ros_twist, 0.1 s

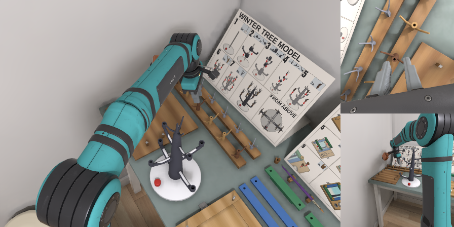R 684 -327 91, -8 -23 -97, -95 30 0, 23. Base. Camera 16 -215 925, 58 -1 -81, -2 -100 0

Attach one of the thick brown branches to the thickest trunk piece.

twist: {linear: {x: -0.001, y: 0.000, z: 0.000}, angular: {x: 0.01, y: -0.07, z: 0.10}}
gripper: {position: 0.023}
cmd_vel: {linear: {x: 0.000, y: 0.000}, angular: {z: 0.00}}
